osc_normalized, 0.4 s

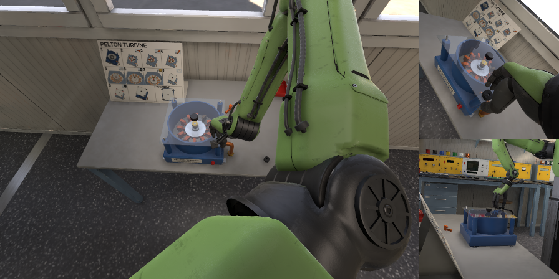R 374 -291 174, -3 -1 -100, 97 -24 -2, 40, tips 14 19 124, 24 74 125, 7 74 125, -10 40 66. Base. Head -37 57. Camera 105 -43 743, 43 -33 -84, -61 -80 0

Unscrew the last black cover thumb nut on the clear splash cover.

[0.001, -0.005, 0.000, 0.000, 0.000, 0.000, 0.46, 0.003, 0.046, 0.000, 0.000, -0.057, 0.001, 0.000, -0.054, 0.000, 0.000, 0.000, 0.000, 0.000, 0.000, 0.000, 0.000, 0.000]
